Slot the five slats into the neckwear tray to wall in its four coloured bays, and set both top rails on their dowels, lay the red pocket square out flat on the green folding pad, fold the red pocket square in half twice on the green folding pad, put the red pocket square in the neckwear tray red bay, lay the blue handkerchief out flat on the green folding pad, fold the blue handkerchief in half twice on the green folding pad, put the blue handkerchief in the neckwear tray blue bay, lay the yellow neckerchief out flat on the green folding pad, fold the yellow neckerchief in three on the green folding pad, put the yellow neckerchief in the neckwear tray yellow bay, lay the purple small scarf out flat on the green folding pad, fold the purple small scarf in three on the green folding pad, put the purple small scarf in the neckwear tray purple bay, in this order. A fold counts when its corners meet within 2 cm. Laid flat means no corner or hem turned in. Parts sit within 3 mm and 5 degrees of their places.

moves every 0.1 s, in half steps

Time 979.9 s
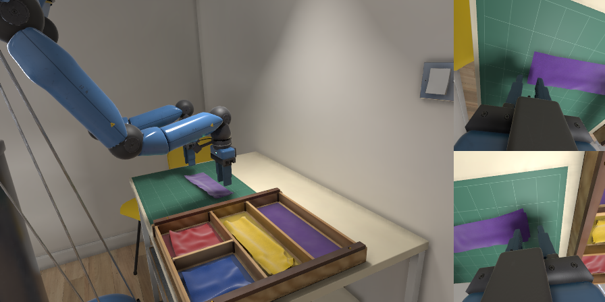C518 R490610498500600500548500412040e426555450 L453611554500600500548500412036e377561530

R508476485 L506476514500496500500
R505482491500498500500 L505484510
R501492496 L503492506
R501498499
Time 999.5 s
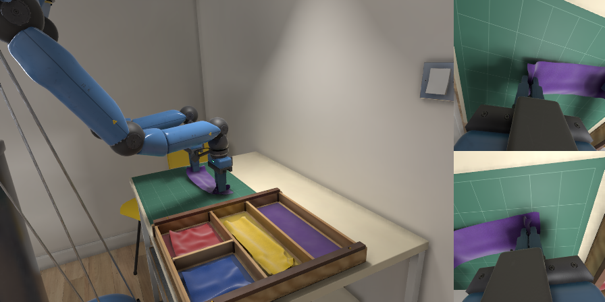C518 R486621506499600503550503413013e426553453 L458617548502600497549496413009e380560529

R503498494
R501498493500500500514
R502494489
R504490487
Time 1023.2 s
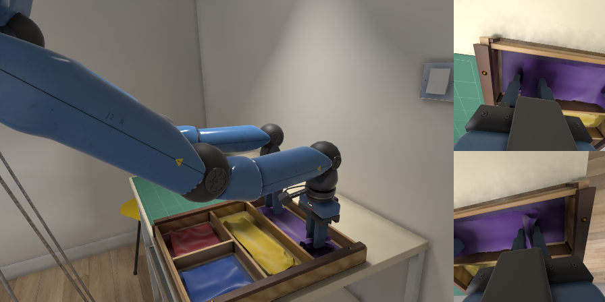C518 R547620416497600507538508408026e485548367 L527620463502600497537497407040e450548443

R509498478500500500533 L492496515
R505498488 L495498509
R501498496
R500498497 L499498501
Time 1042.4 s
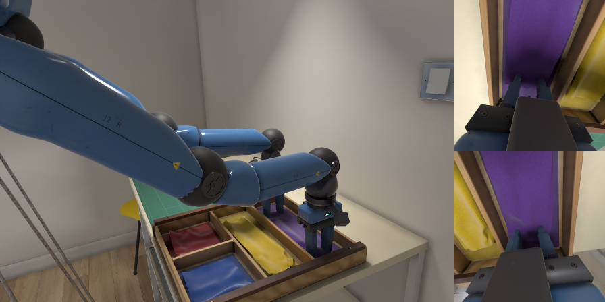C518 R548623411500600501592500540036e484549366 L527624462500600500408500460036e452547442

hold
R501506499
hold
hold
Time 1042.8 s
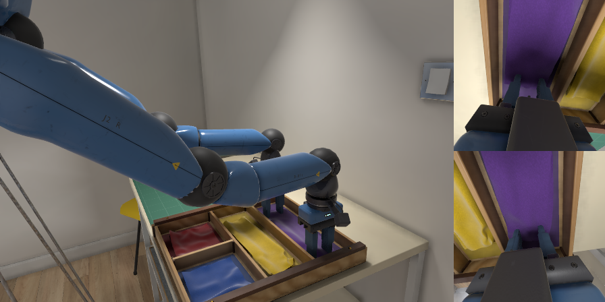C518 R548623411500600501592500540036e484549366 L527623462500600500408500460036e452547442

hold
R501500499 L499500499
R501494499 L499494499
R500484500 L500486500
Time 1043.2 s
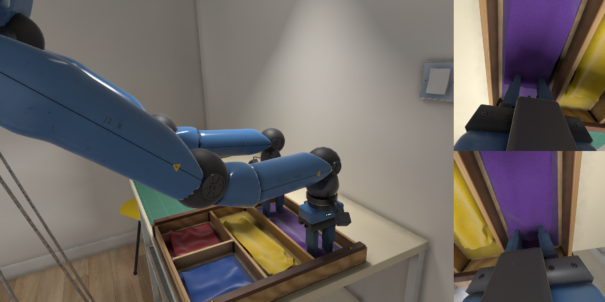C518 R548623411500600501592500540036e484550365 L527623462500600500408500460036e451548442

R499476501501500501500 L499476501499500499500
R499468501509500505500 L497470503494500497500
R500464503516500506500 L496468504490500496500
R502462507522500509500 L495466509484500494500
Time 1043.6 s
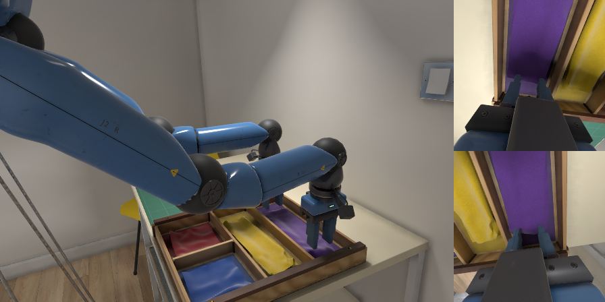C518 R548616412496600509592500540036e484551363 L526616463503600494408500460036e449550443

R503464508525500512500 L496468510483500492500
R503472506520500510500 L498474509487500494500
R500482503513500506500 L497482506490500496500
R499490501
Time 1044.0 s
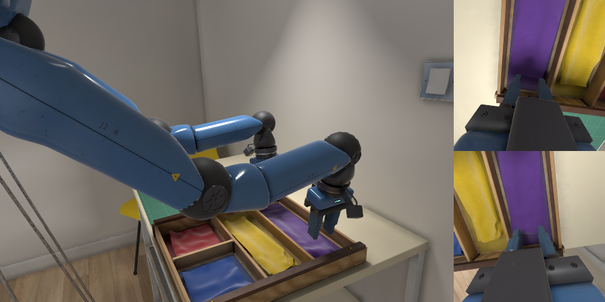C518 R549610413491597522592500540036e485552360 L526611464507599485408500460036e446551447

hold
hold
hold
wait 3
L501504496504500501500
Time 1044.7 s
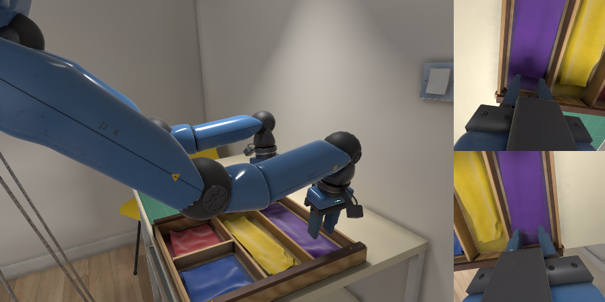C518 R549610413490597522592500540036e485552360 L526611464507599485408500460036e447551447

L502510491509500502500
L505516486513500506500
L506520484516500506500
L506520484516500506500
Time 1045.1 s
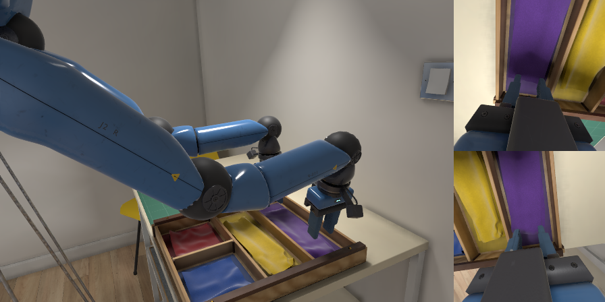C518 R549610413490597522592500540036e485552360 L527615462503600493408500460036e448550443

L504520487513500506500
L502516491507500504500
L500516497
L500514500
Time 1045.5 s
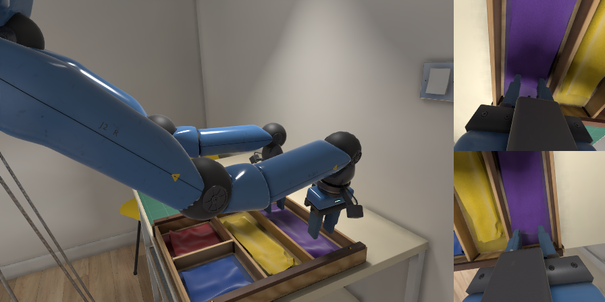C518 R549610413490597522592500540036e485552360 L527619460500600500408500460036e451548441

L500514500
L500512500
L500510500
L500508500
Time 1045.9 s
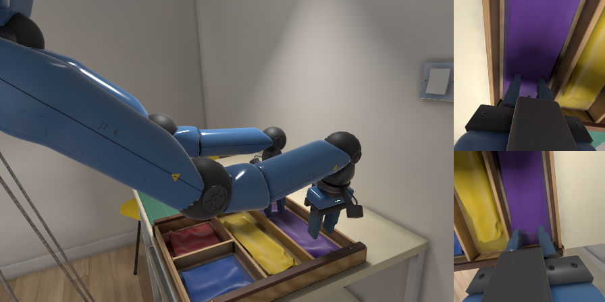C518 R549610413490597522592500540036e485552360 L528622460500600499408500460036e451547441

hold
L499502499
hold
L500500500
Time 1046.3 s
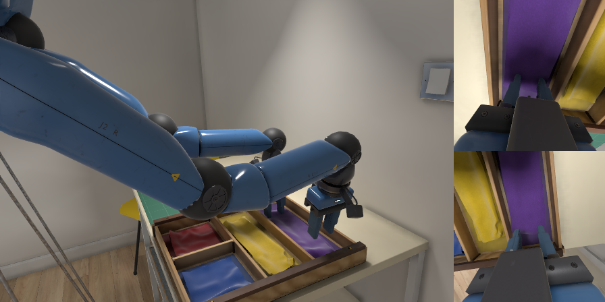C518 R549610413490597522592500540036e485552360 L527623460500600499408500460036e451547441

hold
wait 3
L499502499
L499504499
L500504500
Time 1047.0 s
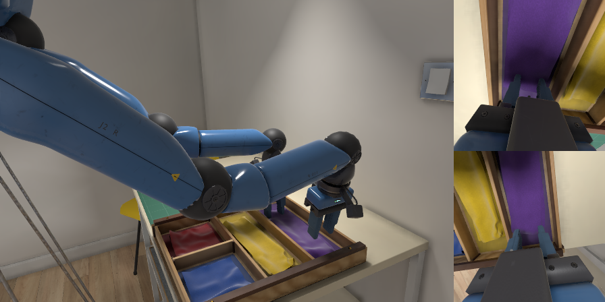C518 R549610413490597522592500540036e485552360 L527623460500600499408500460036e452547441

L500504500
hold
L500504500
L499504501
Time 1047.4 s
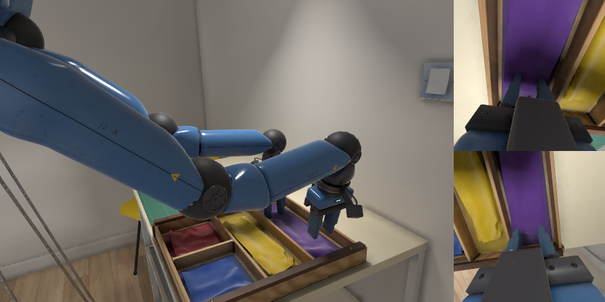C518 R548610413490597522592500540036e485552360 L528624460500600500408500460036e452547442

hold
L496502504
L496504507
L496504507
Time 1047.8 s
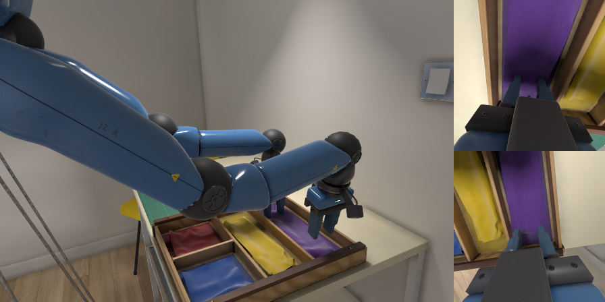C518 R549610413490597522592500540036e485552360 L527624460500600499408500460036e452547442

L495504506
L495502506
L496504507
L496504507
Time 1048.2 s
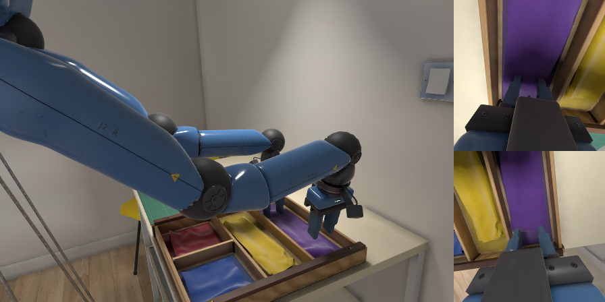C518 R549610413490597522592500540036e485552360 L527623461500600499408500460036e451547442

hold
hold
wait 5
L499496501
L497492503
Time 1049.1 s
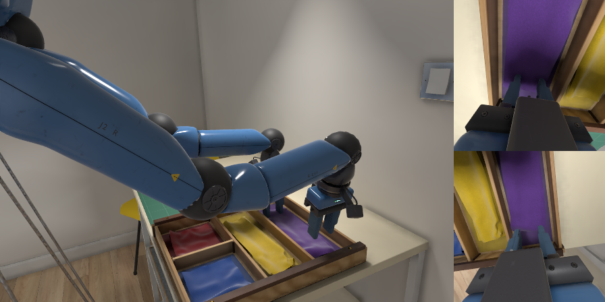C518 R549610413490597522592500540036e485552360 L527623462500600499408500460036e451548442

L497488503
L497480503
L497474503494500497500
L495470506488500495500
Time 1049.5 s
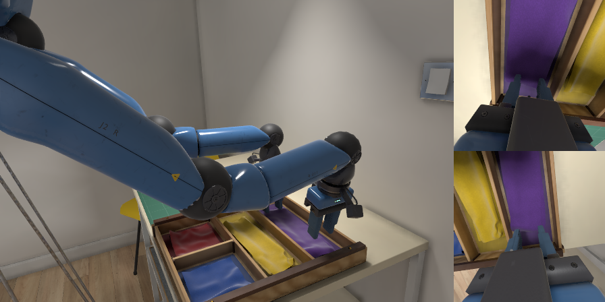C518 R549610413490597522592500540036e485552360 L526619463501600498408500460036e449549443

L492470512483500492500
L491468513480500490500
L491466516475500488500
L491468513474500490500
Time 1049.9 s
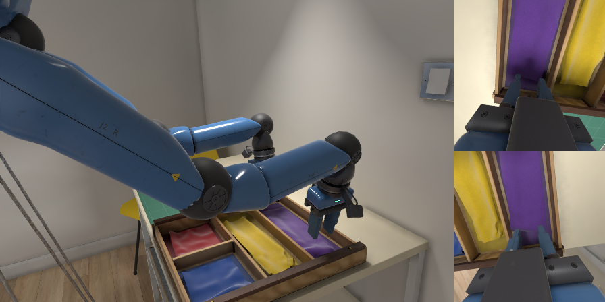C518 R549610413490597522592500540036e485552360 L525613465507599485408500460036e445552448

L492470512477500490500
L492474509481500491500
L493480507486500495500
L495488506490500496500
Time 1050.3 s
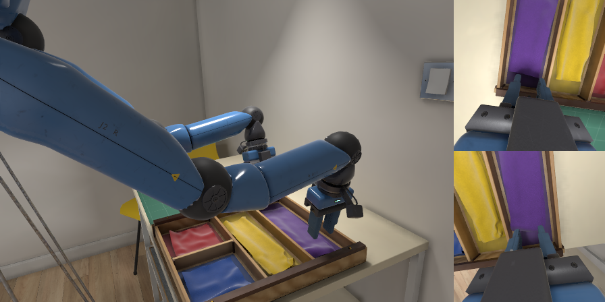C518 R549610413490597522592500540036e485552360 L523607468514594468409500460036e442553452

L497494503494500497500
hold
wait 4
L500498500
hold
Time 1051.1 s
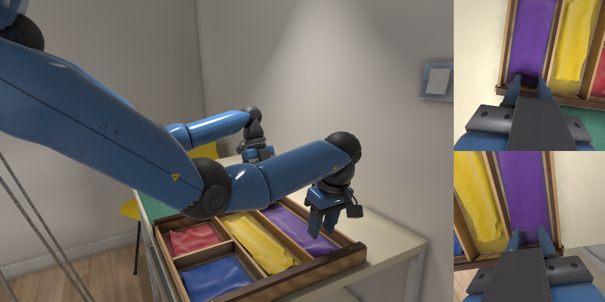C518 R549610413490597522592500540036e485552360 L522606468515593466409500460036e442553453

hold
hold
R500496500 L500496500
R500484500e500484500 L500484500e500484500
R500466500e500466500 L500466500e500466500
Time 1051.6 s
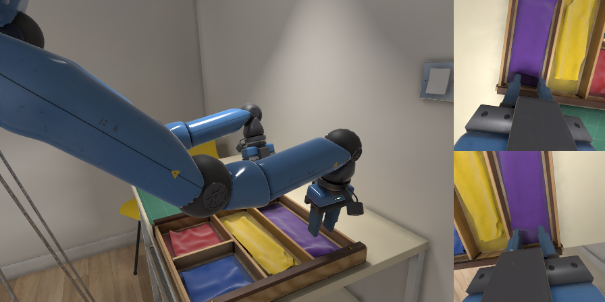C518 R549609413490597522592500540036e485550360 L523604468515593466409500460036e442552453

R499452499e500456500 L499452499e500458500
R499446499e500458500 L499446499e500458500
R499452499e500460500 L499452499e500460500
R499460499e500460500 L500460500e500460500
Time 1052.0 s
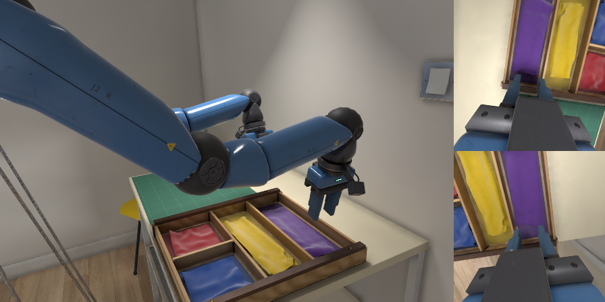C518 R549597413490597522592500540036e485541360 L522592468515593466409500460036e442542453

R500462500e500460500 L500462500e500460500
R500464500e500460500 L500464500e500460500
R500474500e500460500 L500474500e500460500
R497488500 L499488499
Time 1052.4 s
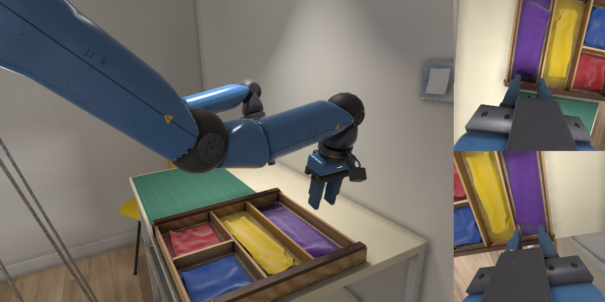C518 R549590413490597522592500540036e485532360 L523586468515593466409500460036e442533453

hold
R500500500 L500500500
hold
hold
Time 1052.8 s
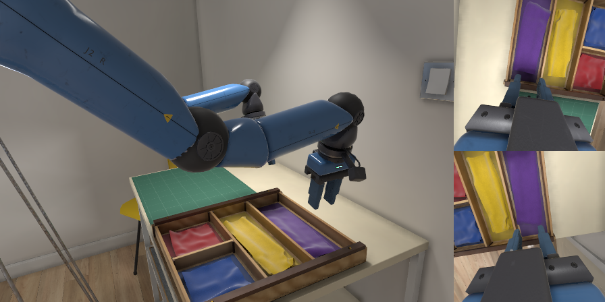C518 R549590413490597522592500540036e485532360 L523586468515593466409500460036e442533453

R490496493500500500540 L487498494501500501540
R475494486500500500540 L475498486504500501540
R459494479500500500540 L464502478506500503540
R451492477499500499540 L456502474507500504540
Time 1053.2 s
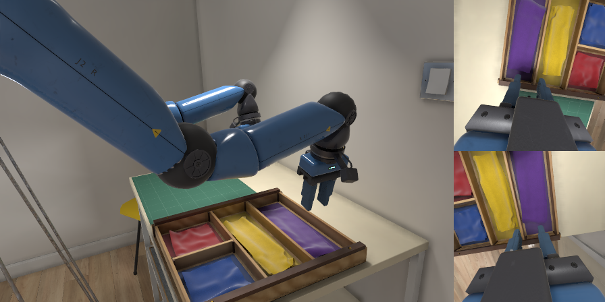C518 R542589409491597522592500540042e480537357 L517586465514594469409500460041e438538450

R446494473497500500540 L449502470507500504540
R443494470497500500540 L446502467509500502540
R442492469499500499530 L446502467510500504531
R442492469 L448502469509500505500
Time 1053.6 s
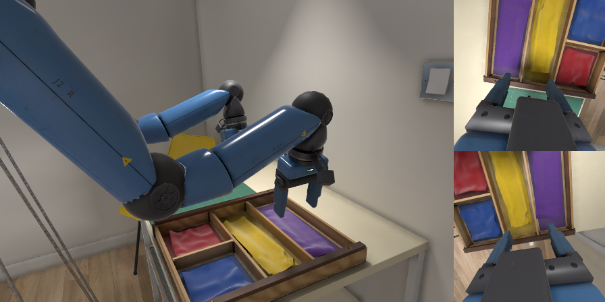C518 R530587403492598520592499540076e469546351 L505587458511596476409501459076e427546443

R449494473499500501500 L453502471506502505500
R458494478 L461502478506500505500
R467496483 L469502483504500504500
R477498490 L478502488504500501500
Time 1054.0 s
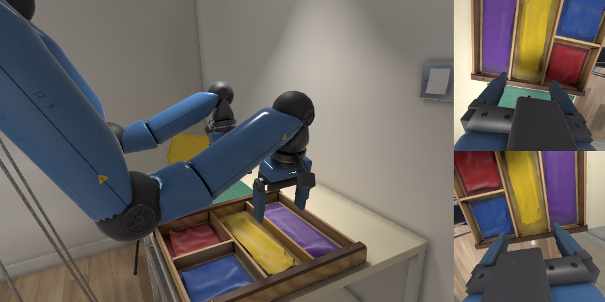C518 R522586398492598520592500540094e461551347 L497587454509598480409500460091e420551438

R488498495 L490500493
hold
R501500499499500499500
hold
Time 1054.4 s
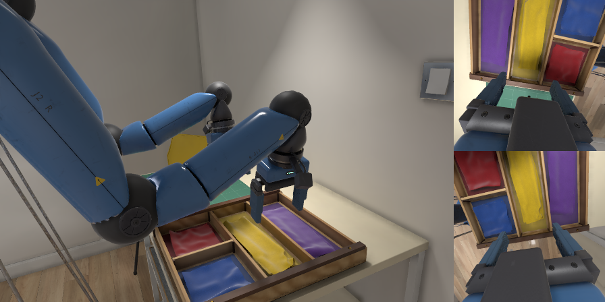C518 R520586398492598520592500540094e460551346 L496587453509598481409500459094e419551437

hold
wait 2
R499494501 L500494500
R500482500e501482501 L500482500e501482501
R500468500e500464500 L500468500e500464500
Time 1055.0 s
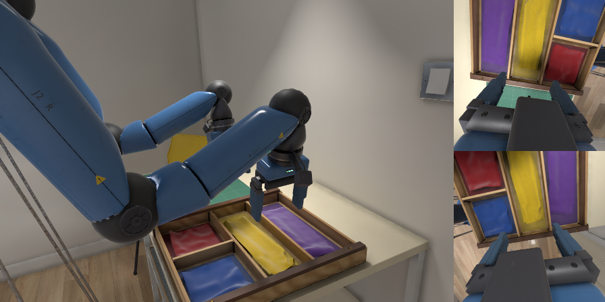C518 R520586398492598519592500540094e460550346 L496586453509598481409500459094e419550438

R499454499e500456500 L500456500e501456501
R497448497e503458503 L497448500e503458503
R499452499e503458503 L497450500e503460503
R500458500e501458501 L500458500e501460501
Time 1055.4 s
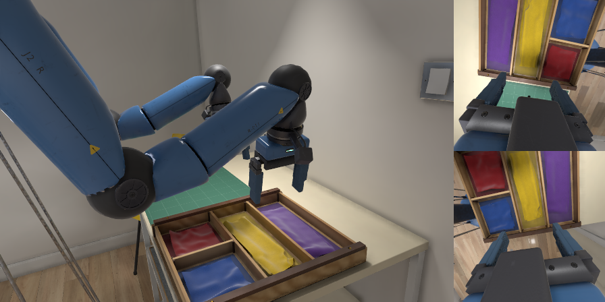C518 R520574398492598519592500540094e460541346 L496575453509598481409500459094e419541438

R500462500e501458501 L500462500e500460500
R500464500e500460500 L500464500e500460500
R500474500e499462499 L500474500e499462499
L499488499
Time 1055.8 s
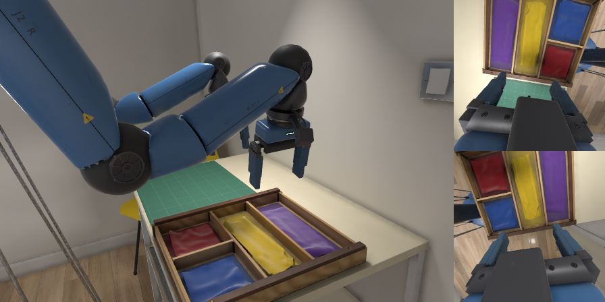C518 R521567398492598519592500540094e460532346 L496567453509598481409500459094e419532438

hold
hold
hold
hold
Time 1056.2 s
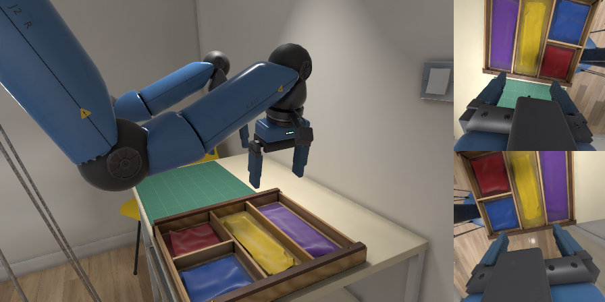C518 R520567398492598519592500540094e460531346 L496567453509598481409500459094e419531437

hold
hold
hold
hold
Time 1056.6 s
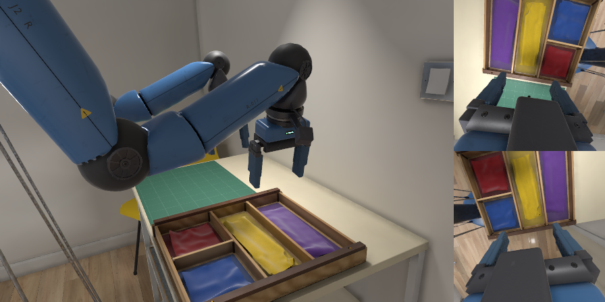C518 R520566398492598519592500540094e460531346 L496567453509598481409500459094e419531437

R500498500
hold
hold
hold
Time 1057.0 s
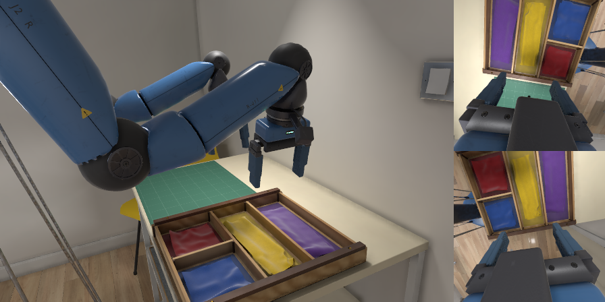C518 R521566398492598519592500540094e460531346 L496567453509598481409500459094e419531437

hold
hold
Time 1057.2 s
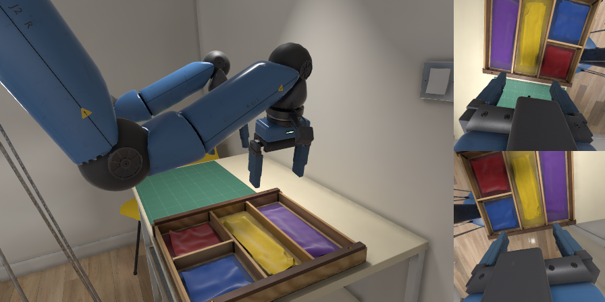C518 R520566398492598519592500540094e460531346 L496567453509598481409500459094e419531437

hold
hold
hold
hold
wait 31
done
